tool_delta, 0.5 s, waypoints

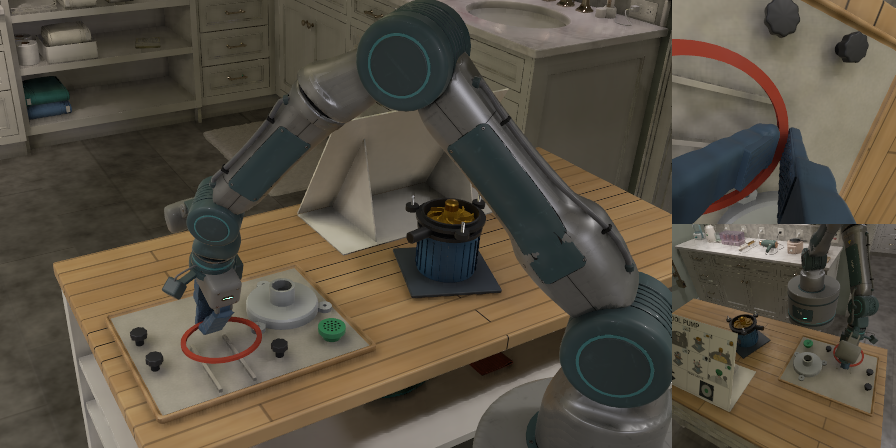R -192 754 1045, -15 95 27, -48 -31 82, 7. Camera 805, 1 48 88, 100 -2 0

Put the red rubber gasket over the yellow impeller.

R494509480500499501494
